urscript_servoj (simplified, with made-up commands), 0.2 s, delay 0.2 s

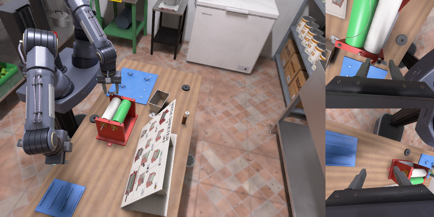R joints 10 35 -56 76 23 90 -83, 354 -492 205, -15 40 -91, -31 85 42, 72. L joints -73 51 -36 98 16 53 143, 349 -97 162, 0 0 -100, -94 -34 0, 49. Torso joints 546. Base. Camera 766 -819 933, -13 67 -73, 96 27 8
right: servoj([0.1749, 0.6105, -0.9824, 1.3262, 0.3951, 1.5779, -1.4419])
right: rq_move(87)
left: servoj([-1.2680, 0.8907, -0.6290, 1.7171, 0.2856, 0.9261, 2.4875])
left: rq_move(142)
set_torso([0.546])
set_base([0.000, 0.000, 0.0000])

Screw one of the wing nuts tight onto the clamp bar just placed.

left: servoj([-1.2705, 0.8915, -0.6368, 1.7195, 0.2975, 0.9213, 2.5157])
left: rq_move(191)
